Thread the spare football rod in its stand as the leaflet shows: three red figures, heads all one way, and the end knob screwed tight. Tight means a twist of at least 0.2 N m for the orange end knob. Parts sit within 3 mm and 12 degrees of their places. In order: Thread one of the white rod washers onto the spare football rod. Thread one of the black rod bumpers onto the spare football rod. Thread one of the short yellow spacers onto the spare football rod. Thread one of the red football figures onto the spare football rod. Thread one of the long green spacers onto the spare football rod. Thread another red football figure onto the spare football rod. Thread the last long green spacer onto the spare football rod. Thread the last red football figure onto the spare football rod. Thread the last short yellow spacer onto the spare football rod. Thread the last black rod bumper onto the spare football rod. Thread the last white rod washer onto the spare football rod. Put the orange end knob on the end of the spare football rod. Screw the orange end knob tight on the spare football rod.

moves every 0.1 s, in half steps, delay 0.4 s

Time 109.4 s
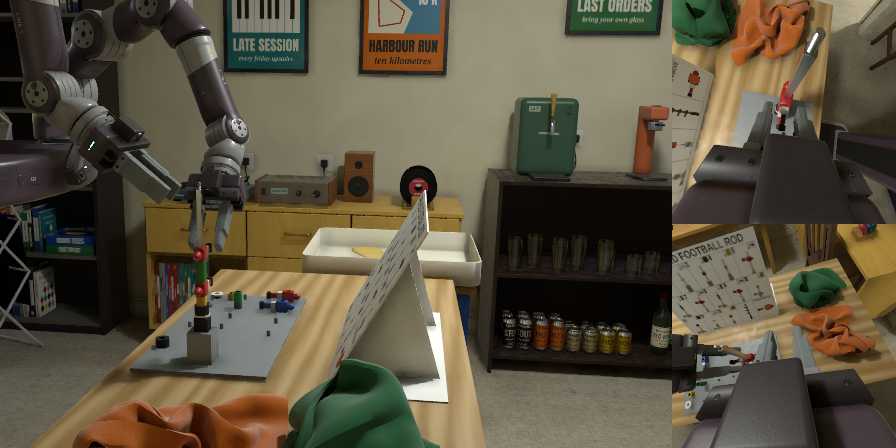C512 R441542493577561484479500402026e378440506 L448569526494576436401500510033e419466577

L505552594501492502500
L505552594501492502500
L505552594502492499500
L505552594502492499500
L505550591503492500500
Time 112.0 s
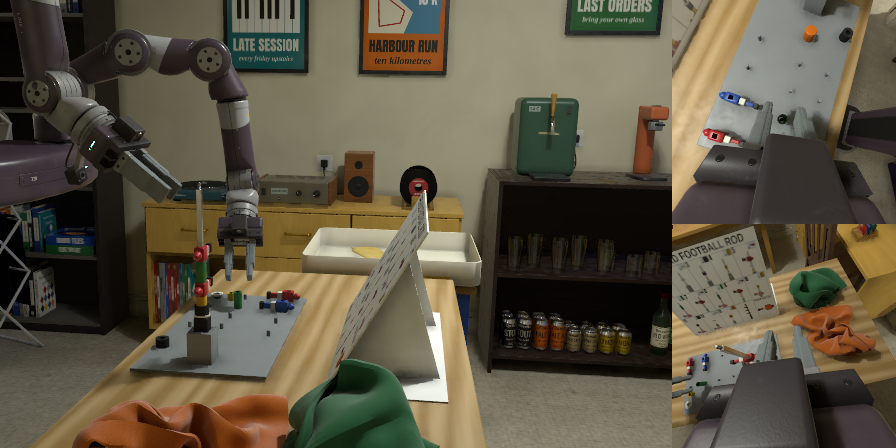C512 R441542493577561483479500402026e378440506 L452600585504577436400500494033e432489620

L498524501
L498510501
L498504501
hold
hold
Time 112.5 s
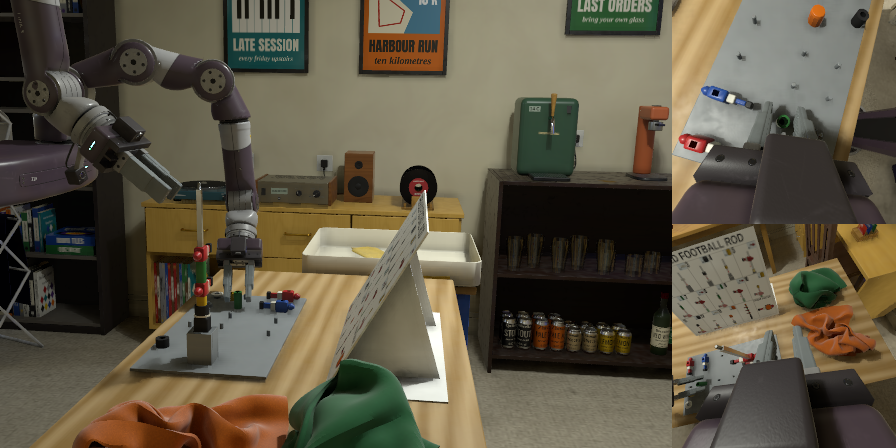C512 R441542493577561483479500402026e378440506 L451612584504577436400500494033e434499619

L499498498500500500477
hold
hold
hold
hold
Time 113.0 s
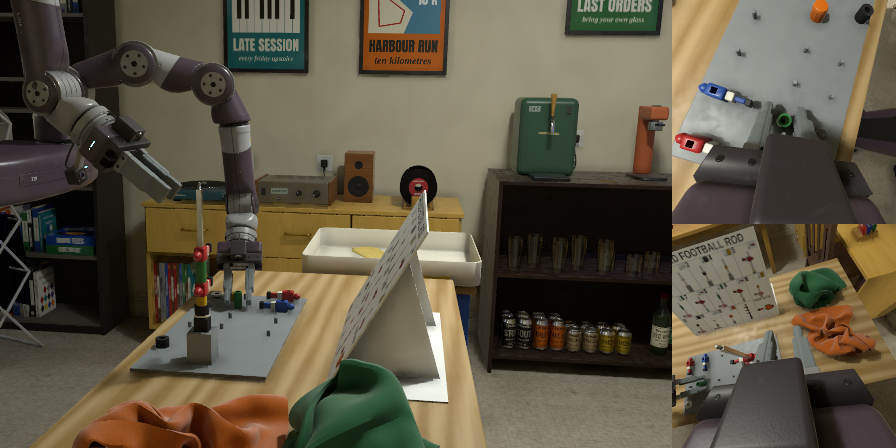C512 R441542493577561483479500402026e378440506 L451613584504577436400500494033e434501619

L498498501499500498493
hold
L497498500
hold
L499496498
L497478500
L497456497
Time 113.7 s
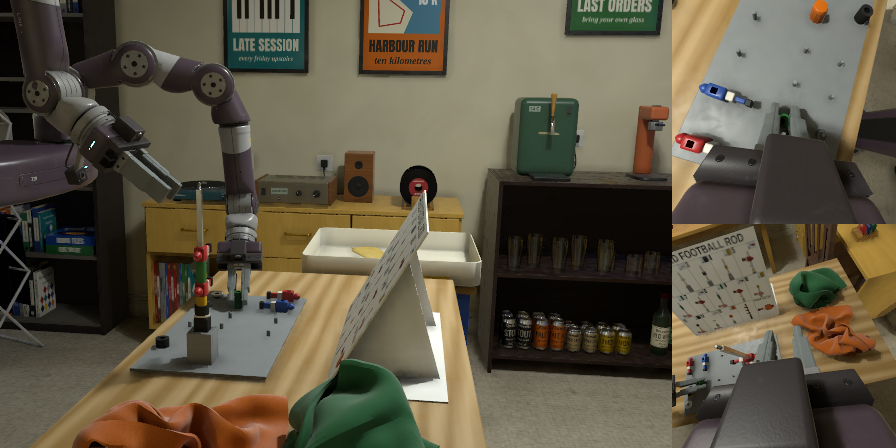C512 R441542493577561483479500402026e378440506 L451613584504576436400500494016e434501619

L498428486
L496408471500502500500
L493404453500506503500
L493408434498508501500
L492410427498508501500
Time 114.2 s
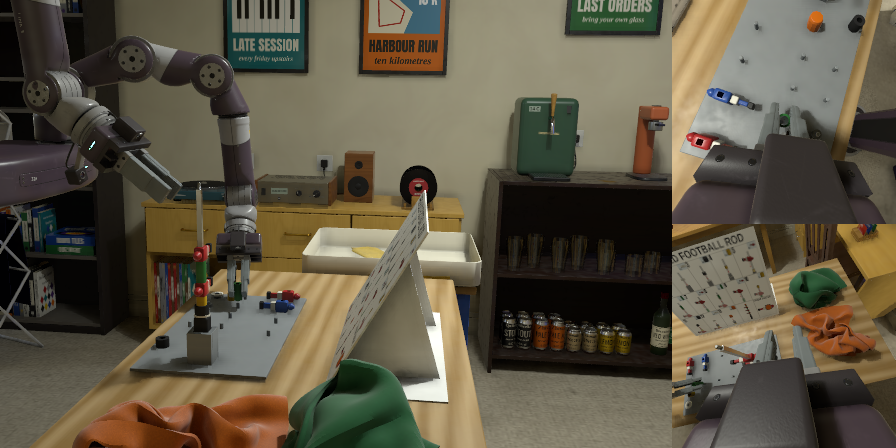C512 R441542493577561483479500402026e378440506 L451607584505577436400501493016e434497619

L494410429498506501500
L494408429498506501500
L492410430498508501500
L491410428498508501500
L492410427497508500500
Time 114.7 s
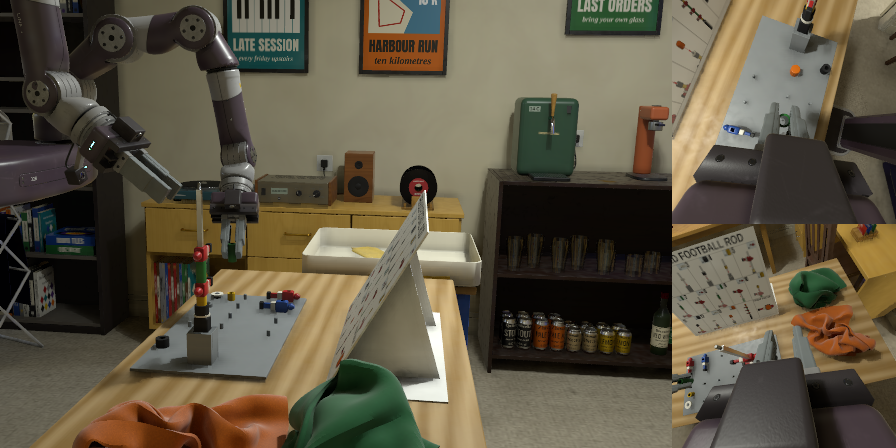C512 R441542493577561483479500402026e378440506 L450582569502577436400500498016e428474608

L494408429497508500500
L492408430498508501500
L492410430498508501500
L494416429498508501500
L494432431498506501500
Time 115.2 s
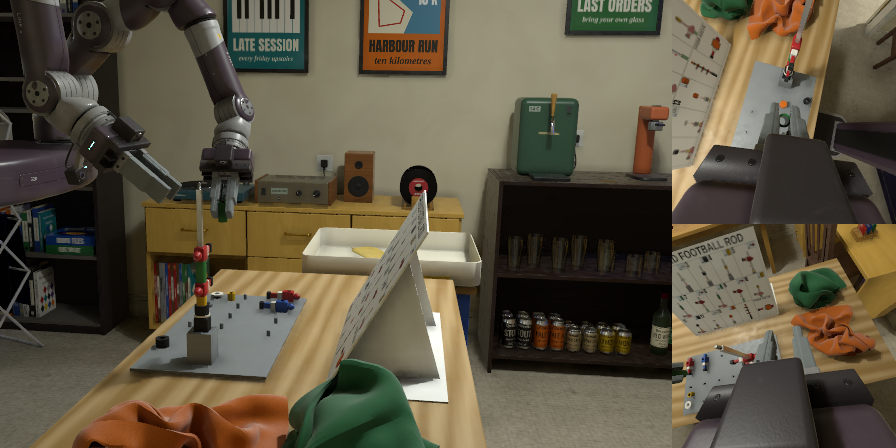C512 R441542493577561483479500402026e378440506 L449558550498577436400501504016e417455595

L493450434498504501500
L492468433
L492482433499502498500
L491494444
L493502461
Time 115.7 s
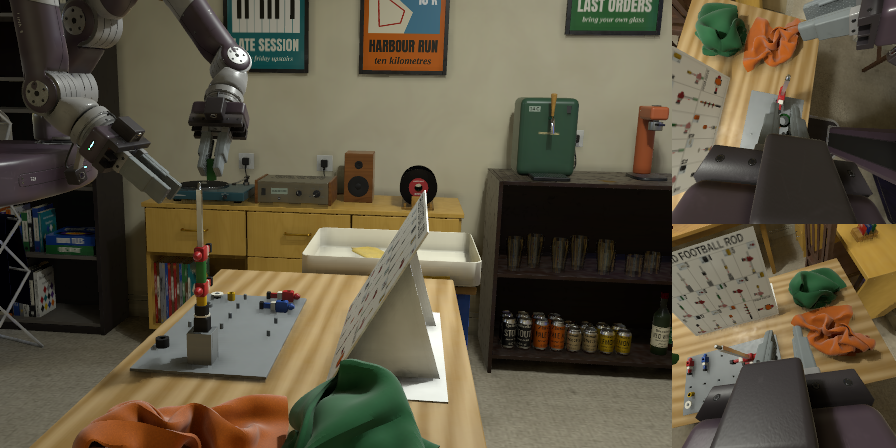C512 R441542493577561483479500402026e378440506 L448537531494577437400500509016e406445588

L496502477
L496502490
hold
L498498501
hold
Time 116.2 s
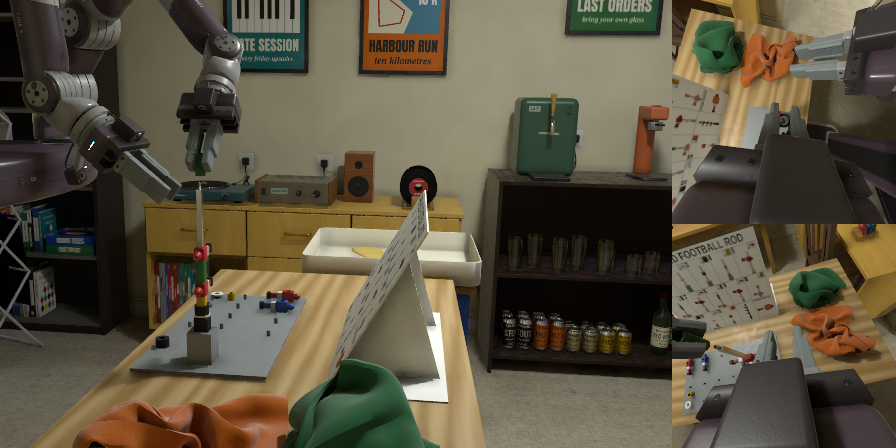C512 R441542493577561483479500402026e378440506 L447535516493577437401500511016e404446580

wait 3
L498498504
hold
hold
L497498503
hold
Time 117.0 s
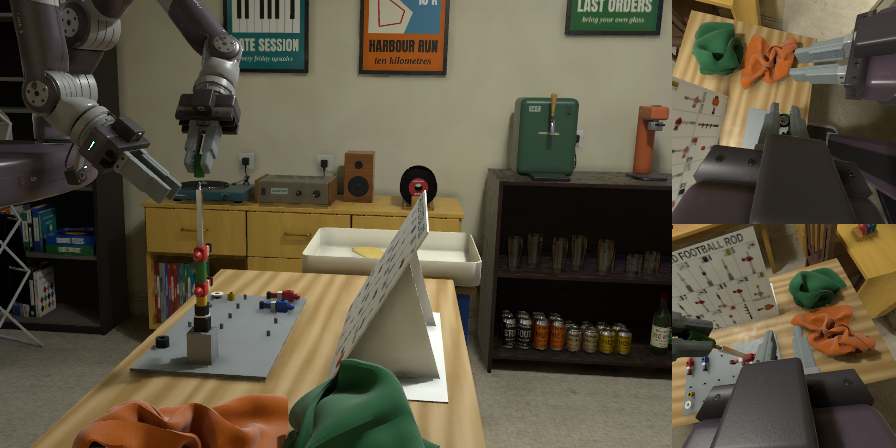C512 R441542493577561483479500402026e378440506 L447535515493577436401500511016e405447579

hold
L498502501
L497506500
L497508500
L497508500
L497510500
L497510500
L497508503
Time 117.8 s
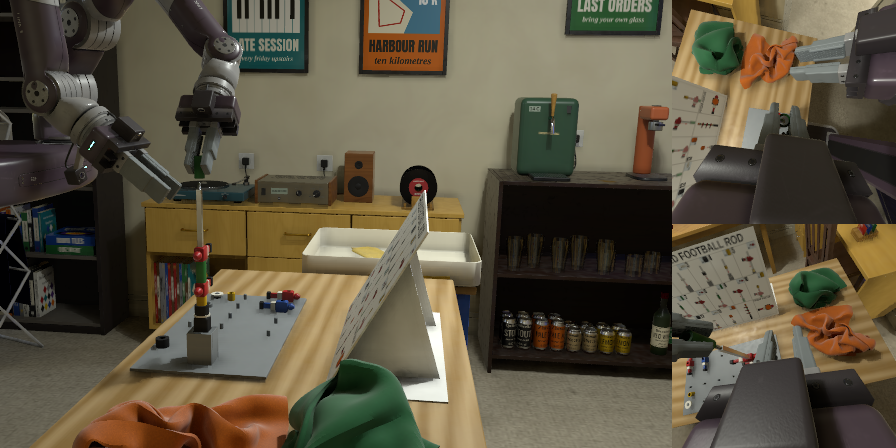C512 R441542493577561483479500402026e378440506 L447536515493577436401500511016e405447579

L497510503
L498510501
L498510501
L498510501
L497506503
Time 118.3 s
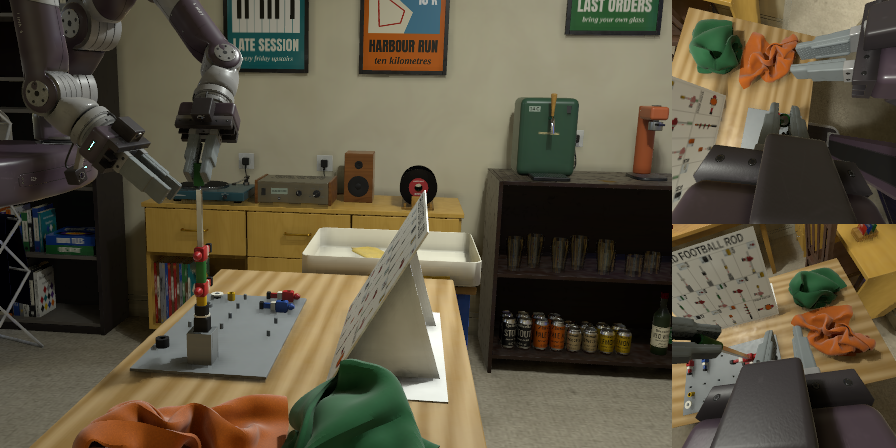C512 R441542493577561483479500402026e378440506 L447539515493577436401500511016e406448578

hold
hold
L498500501
L498514501
L498534501
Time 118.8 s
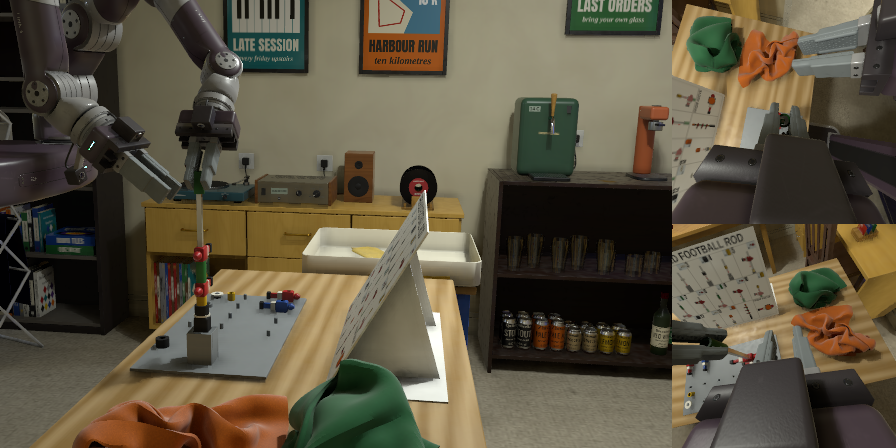C512 R441542493577561483479500402026e378440506 L447542515493577436401500511016e407450578

L498558501
L500574503
L500570503
L497558503
L497538503
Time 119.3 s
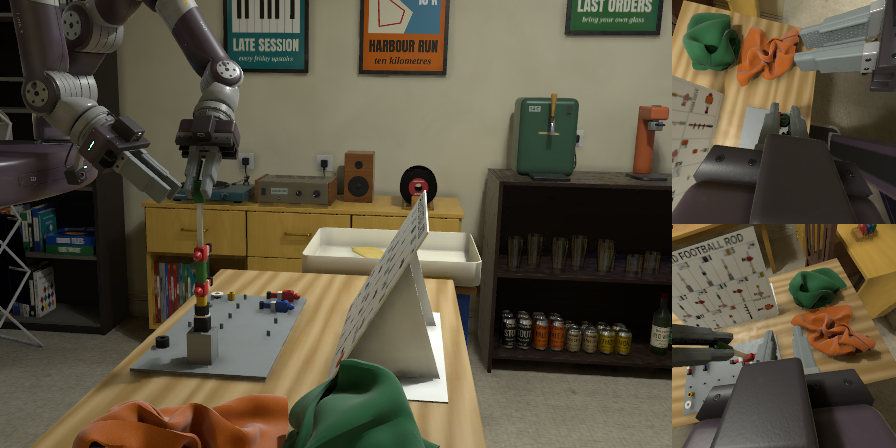C512 R441542493577561483479500402026e378440506 L447547515493577436401500511016e409452577

L498520501
L497508503
L497504503500500500517
hold
hold
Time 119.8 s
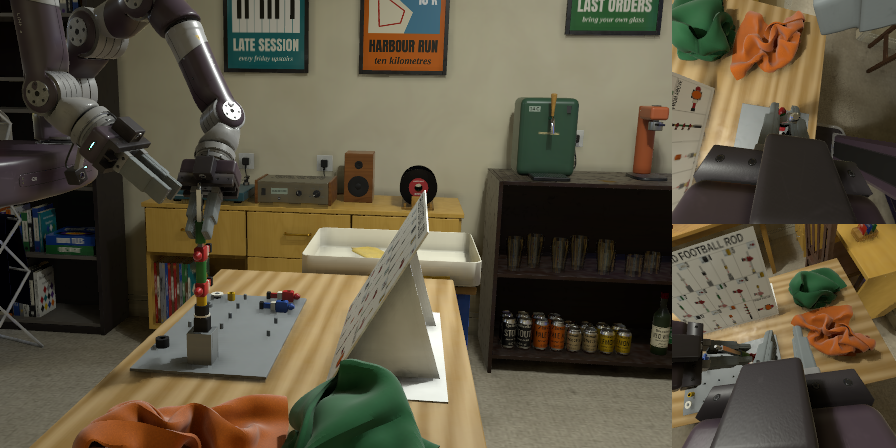C512 R441542493577561483479500402026e378440506 L447563515493577436401500511016e415462573

hold
hold
hold
L501494520
L504492541
L509496566
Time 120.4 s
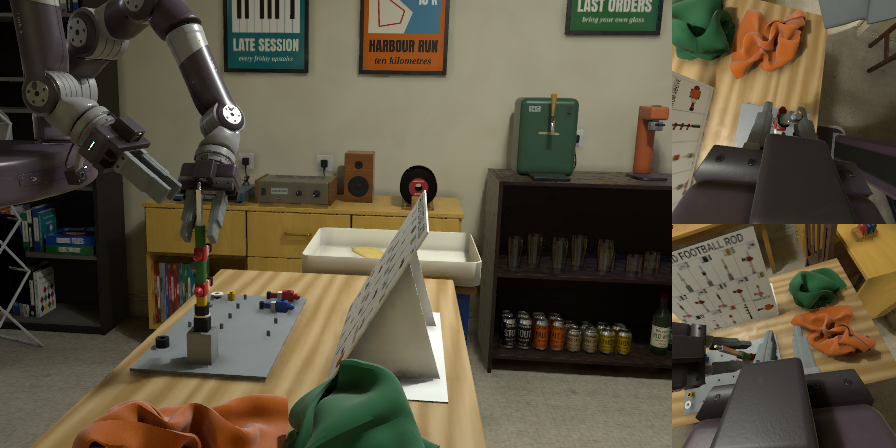C512 R441542493577561483479500402026e378440506 L447564515493577436401500511033e416463573

L514502580500496500500
L516510568500482500500
L517514547500470500500
L520522544500466500500
L523526551502464499500
